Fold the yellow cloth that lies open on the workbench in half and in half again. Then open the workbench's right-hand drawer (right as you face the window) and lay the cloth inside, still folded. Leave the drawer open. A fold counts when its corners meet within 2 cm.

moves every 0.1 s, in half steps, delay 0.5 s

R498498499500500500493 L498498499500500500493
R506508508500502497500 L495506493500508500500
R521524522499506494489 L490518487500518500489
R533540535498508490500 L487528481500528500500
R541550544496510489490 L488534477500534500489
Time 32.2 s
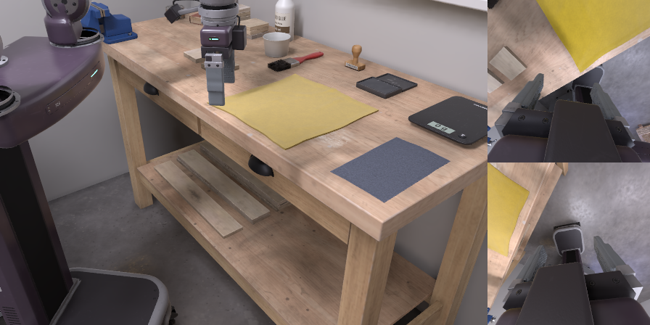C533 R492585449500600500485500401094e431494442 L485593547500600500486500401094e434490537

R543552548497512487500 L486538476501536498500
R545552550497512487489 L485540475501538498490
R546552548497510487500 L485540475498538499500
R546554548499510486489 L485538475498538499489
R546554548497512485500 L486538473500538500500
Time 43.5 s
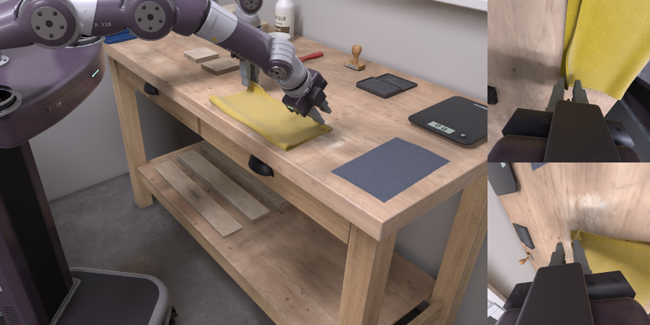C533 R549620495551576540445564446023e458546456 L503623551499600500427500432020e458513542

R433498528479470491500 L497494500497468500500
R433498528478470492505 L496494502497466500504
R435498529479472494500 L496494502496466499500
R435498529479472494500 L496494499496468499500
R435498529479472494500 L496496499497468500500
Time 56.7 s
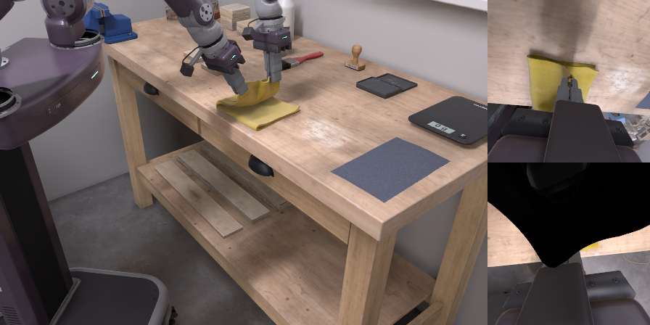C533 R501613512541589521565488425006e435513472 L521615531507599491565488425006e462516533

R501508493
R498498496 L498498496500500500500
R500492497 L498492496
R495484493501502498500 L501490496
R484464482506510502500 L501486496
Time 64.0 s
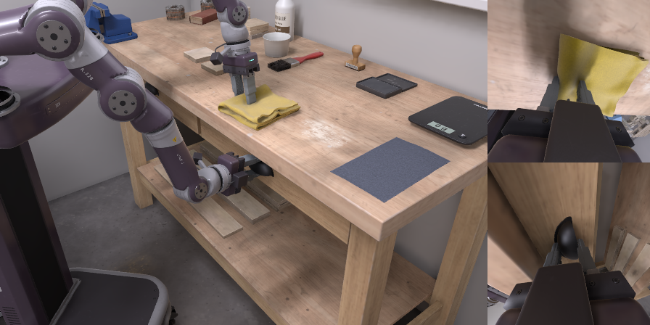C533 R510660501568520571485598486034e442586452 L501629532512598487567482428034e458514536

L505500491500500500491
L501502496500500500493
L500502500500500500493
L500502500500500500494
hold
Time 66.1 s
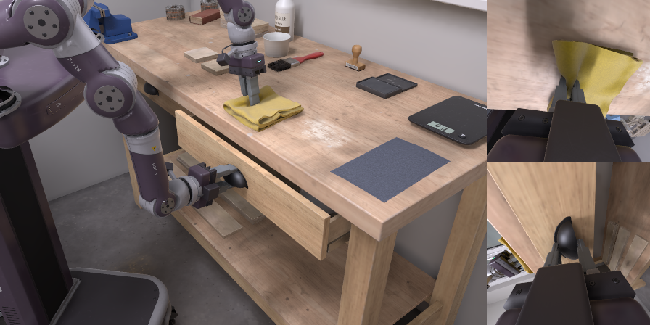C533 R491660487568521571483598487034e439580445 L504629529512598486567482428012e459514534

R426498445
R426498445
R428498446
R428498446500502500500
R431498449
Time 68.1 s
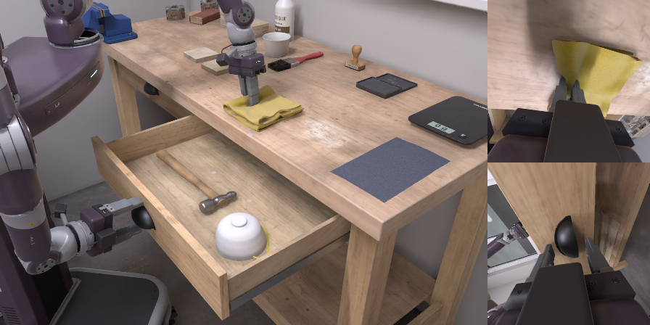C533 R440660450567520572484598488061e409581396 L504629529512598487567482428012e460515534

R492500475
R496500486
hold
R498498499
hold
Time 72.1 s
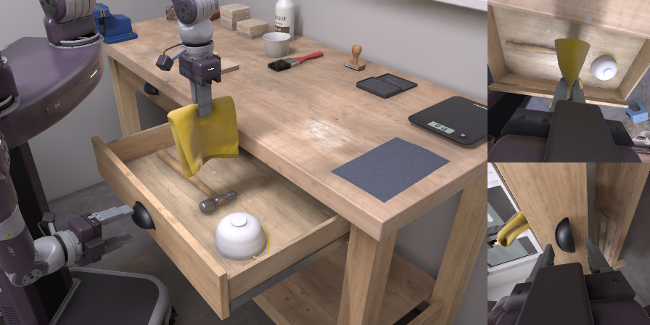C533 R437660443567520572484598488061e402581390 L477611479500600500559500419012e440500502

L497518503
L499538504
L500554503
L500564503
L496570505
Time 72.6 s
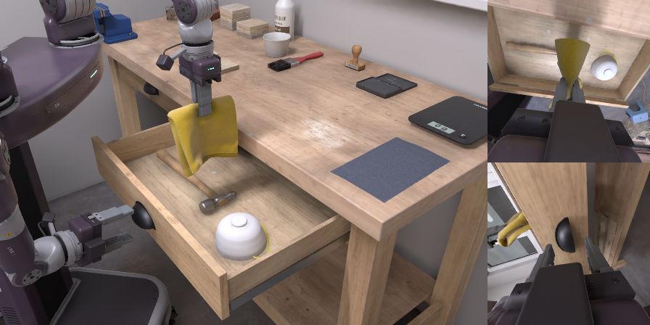C533 R437660443567520572484598488061e402581390 L477611480500600500559500419012e440500503

L491568511
L481558526
L471550541
L465542549
L464538550
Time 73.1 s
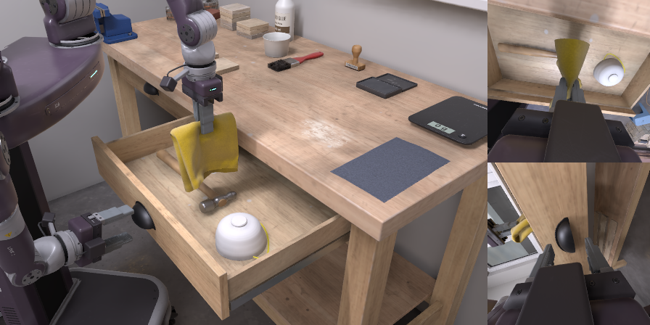C533 R437660443567520572484598488061e402581390 L477624480499600500559501419012e445507500

L464538550
L466542547
L465546546
L465546546e524538512
L466546547e527540514
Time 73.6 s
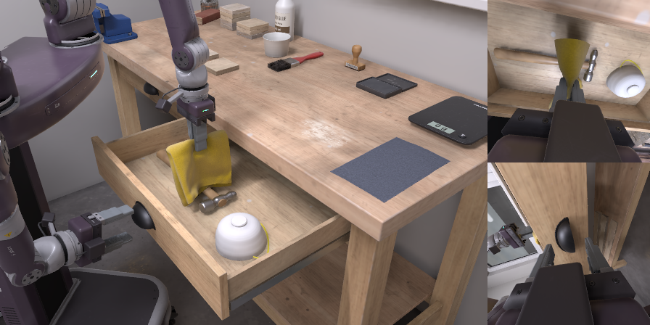C533 R437660443567520572484598488061e402581390 L471638489500600500559500419012e450515499

L468544546e524542517
L464540550e522540523
L463532552
L471520541
L479508529501500498528
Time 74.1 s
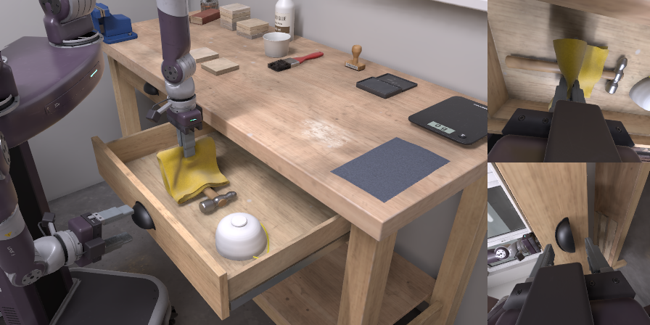C533 R437660443567520572484598488061e402581390 L462651501500600500559500419012e455523503

L487500515
hold
L499494502
L497488503
L495468506
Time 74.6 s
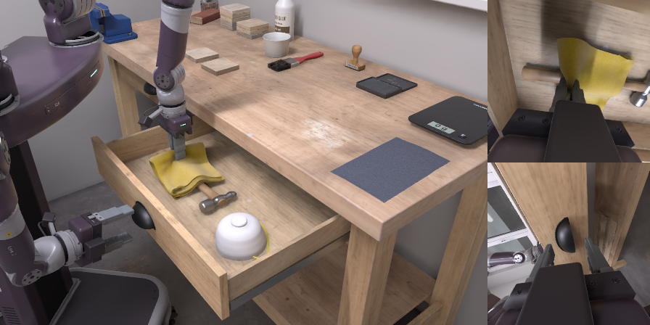C533 R437660443567520572484598488061e402581390 L454660513500600500559500419012e461533510

L496446505
L509428486500500500503
L525422463
L541432443
L550446430
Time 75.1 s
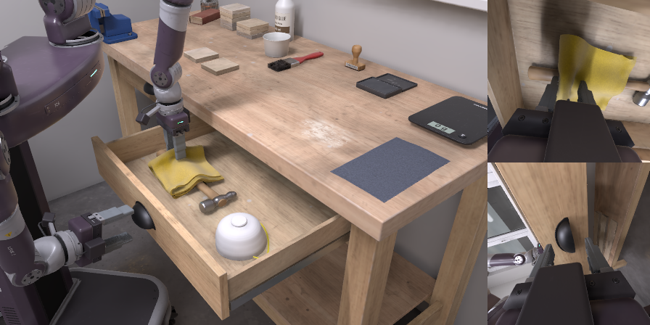C533 R437660443567520572484598488061e402581390 L452658514500600500559500419040e461533512

L558464423
L563478420
L564488418
L563492420
L563494420
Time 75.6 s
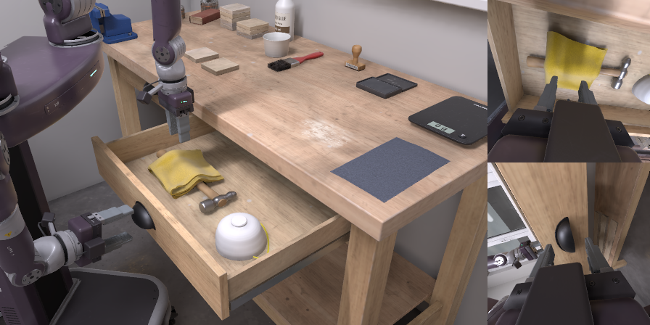C533 R436660443567520572484598488061e402581390 L458640506501600500559500419043e453515509

L563494420
L563494420
L561494423
L549494437
L534496455
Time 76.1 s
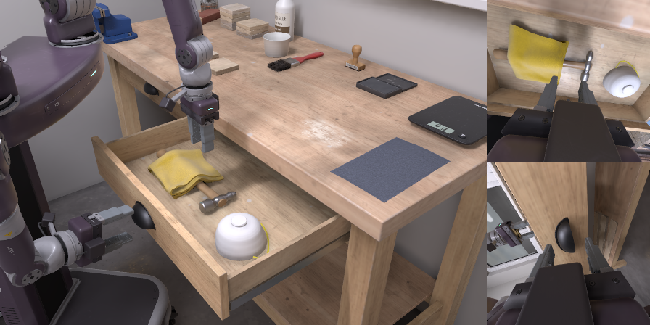C533 R437660443567520572484598488061e402581390 L476636484500600501559501419043e451514498

L518496478
hold
hold
hold
L509478518
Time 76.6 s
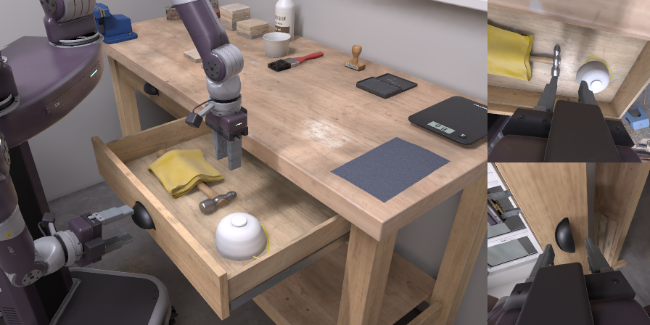C533 R437660443567520572484598488061e402581390 L492634464500600501559501419043e454524490

L520456539
L528444557
L534446569499500502500
L541460580
L544476588
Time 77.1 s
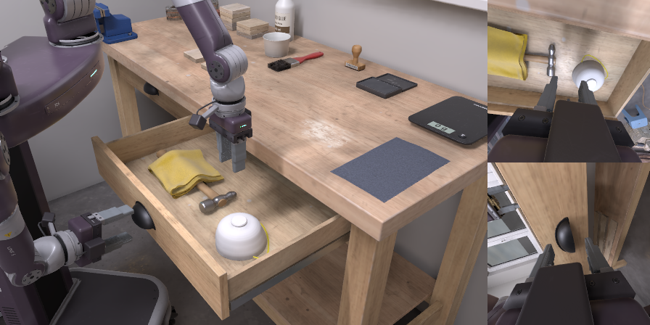C533 R437660443567520572484598488061e402581390 L493634463500600500559500419043e455525489

L545488591
L545494591
L545496591
L543496590
L537496577
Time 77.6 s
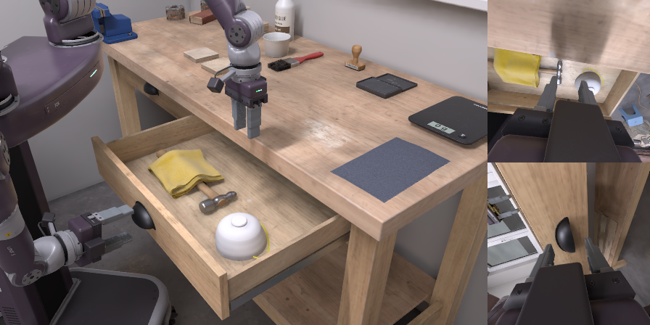C533 R437660443567520572484598488061e402581390 L503622480500600499559499419043e457517500

L527498558
L515498533
hold
hold
hold
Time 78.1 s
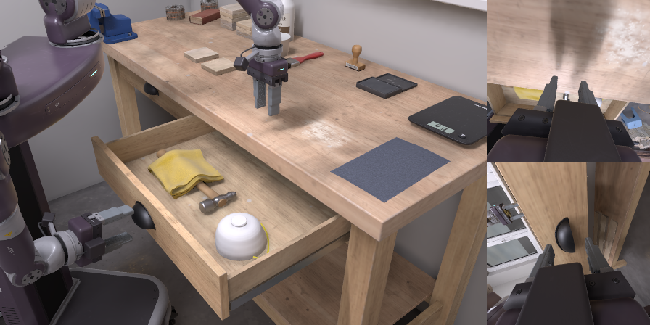C533 R437660443567520572484598488061e402581390 L515620503500600499559499419043e463518514

hold
hold
hold
hold
hold
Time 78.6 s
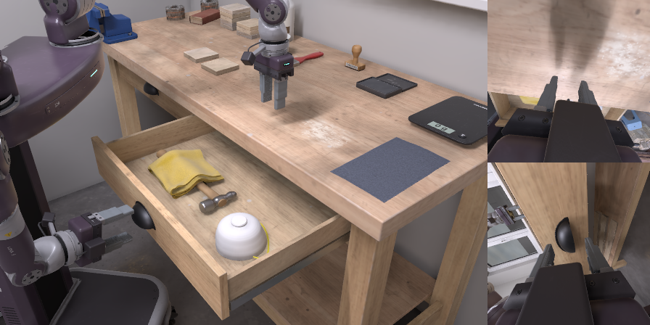C533 R437660443567520572484598488061e402581390 L518620509500600499559500419043e465520518

hold
hold
hold
hold
hold
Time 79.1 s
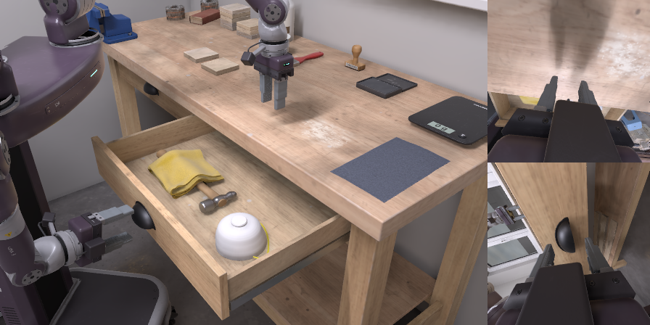C533 R437660443567520572484598488061e402581390 L518620509500600499559500419043e465520518

hold
hold
hold
hold
hold
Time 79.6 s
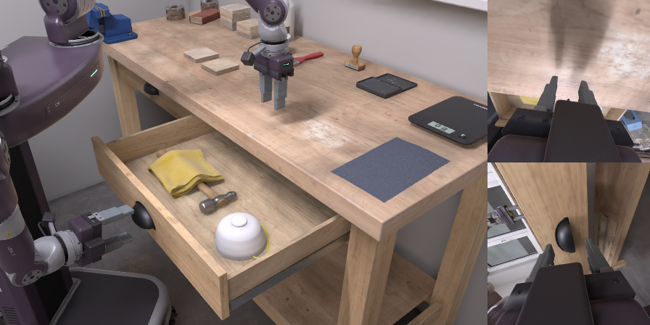C533 R437660443567520572484598488061e402581390 L518620509500600499559500419043e465520518

done
